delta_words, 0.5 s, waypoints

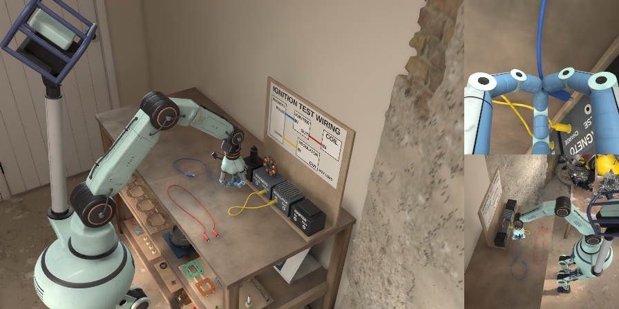R 21 1205 1452, 5 100 2, 90 -5 43, 3, tips 0 -8 132, 9 4 132, -9 4 132. Base. Camera 1258, 1 59 81, 100 -1 0

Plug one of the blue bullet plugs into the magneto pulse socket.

R right 41 down 15 near 5 ccw 6 close 3t500503498i495498497m504498498 B500500500
